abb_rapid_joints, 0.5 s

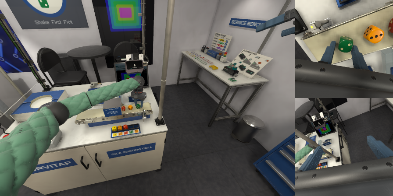R joints 4 74 52 135 -98 90 39, 507 -540 1544, 87 5 -49, -2 -99 -14, 110. L joints 72 14 -83 77 75 -92 -150, 839 -89 988, -6 4 -100, 54 84 0, 40. Torso joints 831. Base. Camera 148 -24 1603, 77 -15 -62, -19 -98 0
T_ROB_R: MoveAbsJ [3.8,73.8,51.5,134.5,-98.5,90.1,38.5], vmax, fine, tool0;
T_ROB_R: g_MoveTo 110.0;
T_ROB_L: MoveAbsJ [72.5,13.7,-82.9,77.2,74.6,-92.0,-150.3], vmax, fine, tool0;
T_ROB_L: g_MoveTo 39.8;
Set_torso [830.8];
Set_base [0.0,0.0,0.0];

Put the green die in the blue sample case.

T_ROB_L: MoveAbsJ [72.8,14.0,-82.7,77.9,74.5,-92.3,-149.9], vmax, fine, tool0;
T_ROB_L: g_MoveTo 0.0;
